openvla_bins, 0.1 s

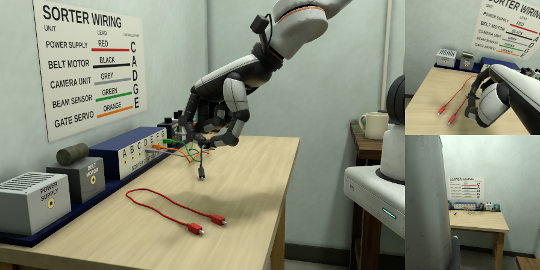R 12 26 737, -17 98 -7, -81 -10 58, 0, tips 26 52 154, 29 80 157, 9 64 89, -14 61 80, -31 59 72. Base. Camera 303, -3 -98 -20

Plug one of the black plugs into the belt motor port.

128 128 123 128 142 132 0 128 128 128 128 128 128 128 128 128 128 128 128 128 128 128 128 128 128
